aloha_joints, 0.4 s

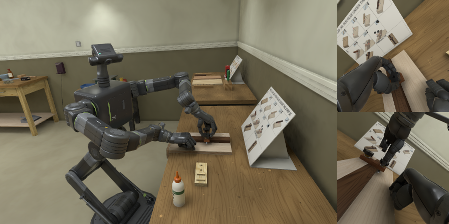R joints 89 21 -110 114 1 -71 108, 507 51 885, 49 25 -84, 81 23 54, 0, tips 21 44 80, 17 51 125, 6 44 75, -10 40 67, -23 39 60. L joints 102 34 -99 101 58 -81 88, 555 134 936, 0 0 -100, -96 -28 0, 29, tips 15 -27 125, 24 -71 126, 6 -71 126, -10 -40 66, -22 -39 59. Torso joints 251. Base. Camera 853 -821 1466, -44 82 -37, 89 45 -7
[1.782, 0.588, -1.735, 1.769, 1.011, -1.408, 1.541, 0.30, 0.015, -0.027, 0.125, 0.024, -0.071, 0.126, 0.006, -0.071, 0.126, -0.010, -0.040, 0.066, -0.022, -0.039, 0.059, 1.546, 0.364, -1.924, 1.984, 0.016, -1.232, 1.887, 0.00, 0.021, 0.044, 0.080, 0.017, 0.051, 0.125, 0.006, 0.044, 0.075, -0.010, 0.040, 0.067, -0.023, 0.039, 0.060, 0.251, 0.000, 0.000, 0.000]

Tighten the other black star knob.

[1.806, 0.689, -1.745, 1.794, 1.085, -1.153, 1.152, 0.09, 0.018, -0.061, 0.110, 0.021, -0.050, 0.119, 0.006, -0.051, 0.118, -0.010, -0.040, 0.061, -0.020, -0.039, 0.056, 1.551, 0.364, -1.925, 1.985, 0.031, -1.231, 1.880, 0.00, 0.021, 0.044, 0.080, 0.016, 0.052, 0.125, 0.006, 0.044, 0.075, -0.009, 0.040, 0.067, -0.022, 0.039, 0.060, 0.245, 0.000, 0.000, 0.000]
